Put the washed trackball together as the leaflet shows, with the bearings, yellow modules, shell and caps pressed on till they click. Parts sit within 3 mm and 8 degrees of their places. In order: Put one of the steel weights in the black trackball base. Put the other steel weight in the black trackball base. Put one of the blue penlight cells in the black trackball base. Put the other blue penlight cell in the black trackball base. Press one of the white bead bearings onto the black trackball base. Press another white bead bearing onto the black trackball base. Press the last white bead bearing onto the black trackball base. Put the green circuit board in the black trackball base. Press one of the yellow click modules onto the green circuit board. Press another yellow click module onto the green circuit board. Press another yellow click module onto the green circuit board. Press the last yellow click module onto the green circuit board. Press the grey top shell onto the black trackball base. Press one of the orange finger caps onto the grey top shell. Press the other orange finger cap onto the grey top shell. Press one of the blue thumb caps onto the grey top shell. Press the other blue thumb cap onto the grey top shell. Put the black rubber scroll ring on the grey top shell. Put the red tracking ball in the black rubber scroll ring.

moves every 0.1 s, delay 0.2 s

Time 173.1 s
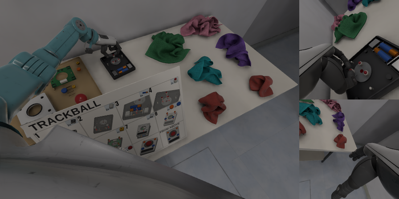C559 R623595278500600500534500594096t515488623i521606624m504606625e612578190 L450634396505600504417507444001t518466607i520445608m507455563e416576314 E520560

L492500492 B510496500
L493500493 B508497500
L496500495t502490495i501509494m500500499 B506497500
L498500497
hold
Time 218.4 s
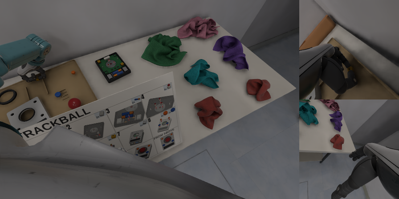C559 R623595278500600500534500594096t515488623i521606624m504606625e612578190 L359641361493600497593507536003t518467606i518441608m506456569e392564306 E520560

Li500497500m500500501
Lt500500499i499497500m500500503
Lt500497500i500503500m500500505
Lt500495500i500505500
hold
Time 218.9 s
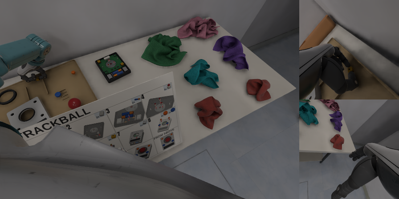C559 R623595278500600500534500594096t515488623i521606624m504606625e612578190 L359641361493600497593507536008t518470606i518437608m506457571e392564306 E520560

Lt500496500i501505500
Lt500500499i500501499
Lt500499499i501503498m500500497
Lt500498498
Lt500496498i500504498m500500497
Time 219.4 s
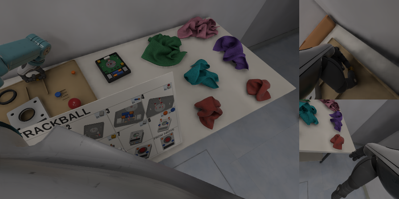C559 R623595278500600500534500594096t515488623i521606624m504606625e612578190 L359641361493600497593507536003t518467606i518442608m506457574e392564306 E520560

Lm500500497
Lt500497499m500500497
Li501504498m500500497
Lm500500497
L501496500
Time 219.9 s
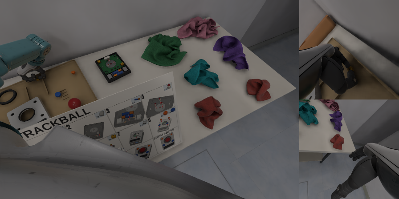C559 R623595278500600500534500594096t515488623i521606624m504606625e612578190 L359641361493600497593507536002t518466606i518442608m507456569e392564306 E520560

L503490500m500500497
L510481501
L520476503
L534480505m500499498
L547489506
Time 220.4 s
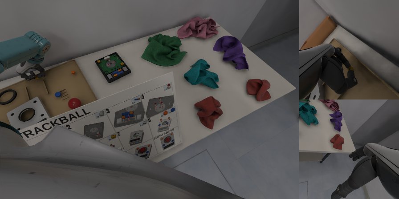C559 R623595278500600500534500594096t515488623i521606624m504606625e612578190 L362636362493600498593507535002t518466606i519442608m507456565e389561304 E520560

L556496507500504500500
L560499507500509500500
L562500507499517500500e512505508
L563500507499526500500e510503507
L562500507499534499500
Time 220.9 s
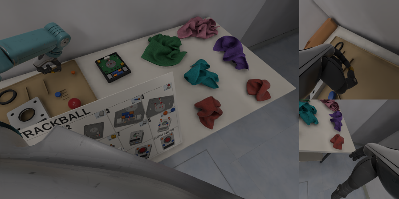C559 R623595278500600500534500594096t515488623i521606624m504606625e612578190 L389631365493600499596507526003t518466606i519442608m507455563e394563308 E520560

L562501507500539499500
L562501507500542500500
L561501507500542500500
L556501507500538499500
L547502505500533499500e506500505
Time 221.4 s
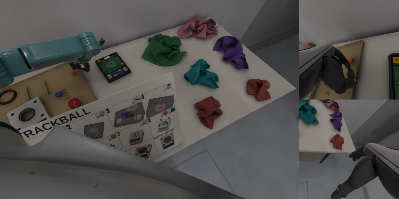C559 R623595278500600500534500594096t515488623i521606624m504606625e612578190 L423631369493600503591508460003t518466606i519442608m507455563e398565310 E520560

L534506504500524500500
L520508503500514500500
L509508501500507499500
L503506500
hold
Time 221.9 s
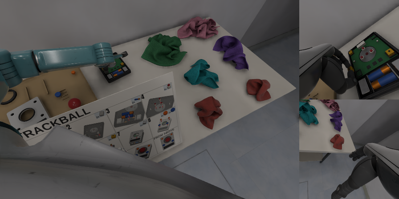C559 R623595278500600500534500594096t515488623i521606624m504606625e612578190 L442634371495600505564507423003t518466606i519442608m507455563e401567312 E520560

hold
hold
L499501500500500501500
L498503500500499502500
L498504500500499502500
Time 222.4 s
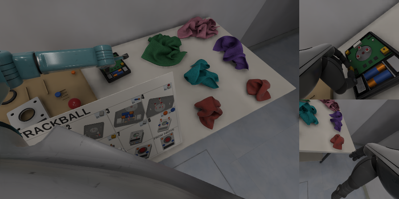C559 R623595278500600500534500594096t515488623i521606624m504606625e612578190 L443635371495600506563507423003t518466606i519442608m507455563e401567311 E520560

L499504500
L500504501500500501500
L500504501
L500504500
L500504500
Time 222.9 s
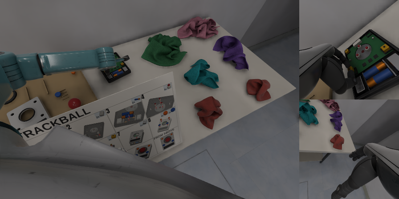C559 R623595278500600500534500594096t515488623i521606624m504606625e612578190 L442637371493600505563509423003t518466606i519442608m507455563e403568312 E520560

L500504500
L500504500
L500504500
L500505500
hold
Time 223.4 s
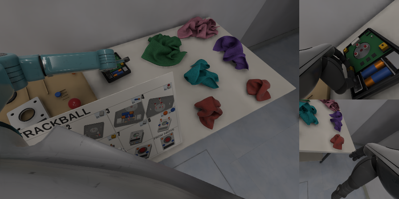C559 R623595278500600500534500594096t515488623i521606624m504606625e612578190 L442639371493600506563509423002t518466606i519442608m507455563e403569312 E520560

L500500500
hold
hold
hold
hold
